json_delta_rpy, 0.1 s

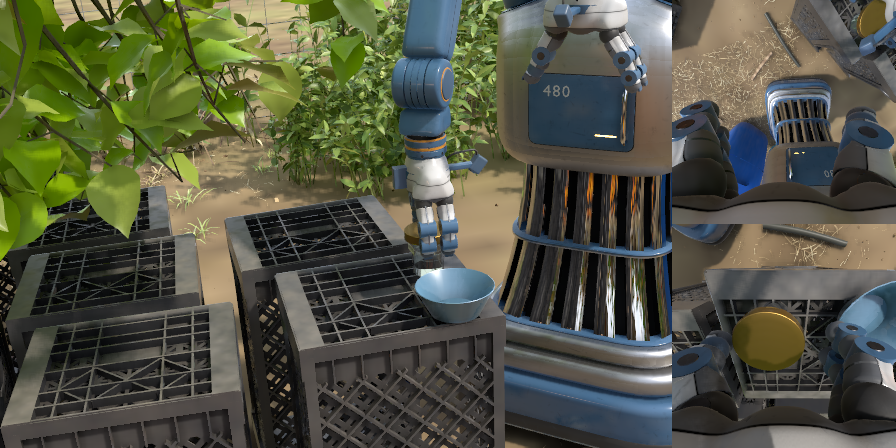R 545 -107 550, 0 0 -100, 76 65 0, 87, tips 0 -61 116, 15 49 120, -15 49 120. L 440 84 768, 0 0 -100, 0 -100 0, 115, tips 0 72 116, 15 -71 117, -15 -71 117. Camera 1613 442 1053, -77 -52 -38, -53 85 -8

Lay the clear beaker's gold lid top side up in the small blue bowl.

{"right": {"grip": 0.63, "index": {"index_x": 0.0, "index_y": -4.8, "index_z": -0.4}, "middle": {"middle_x": 0.0, "middle_y": -4.8, "middle_z": -0.4}}}
